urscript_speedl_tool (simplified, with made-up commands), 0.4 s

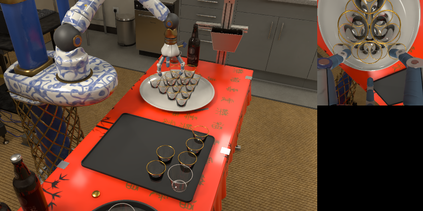R 62 707 1290, 0 100 -1, 13 -1 -99, 100, tips 0 -58 146, 51 29 146, -50 29 147. Base. Camera 865, 1 58 81, 100 -1 0

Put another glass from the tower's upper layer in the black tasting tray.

speedl(in_tool([-0.001, -0.003, 0.012, 0.01, 0.00, 0.01]), a=5)
rq_move(74)
set_thumb([0.000, 0.000, 0.000])
set_index([0.000, 0.000, 0.000])
set_middle([0.000, 0.000, 0.000])
set_base([0.000, 0.000, 0.000])
